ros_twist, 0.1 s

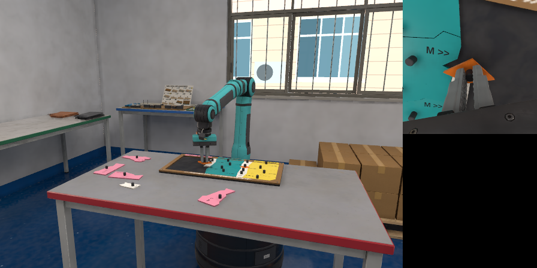R 533 -79 52, 0 0 -100, 39 -92 0, 10. Base. Camera 1852 340 477, -93 -31 -21, -31 95 0

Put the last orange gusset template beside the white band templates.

twist: {linear: {x: -0.001, y: -0.003, z: -0.036}, angular: {x: 0.00, y: 0.00, z: 0.00}}
gripper: {position: 0.000}
cmd_vel: {linear: {x: 0.000, y: 0.000}, angular: {z: 0.00}}
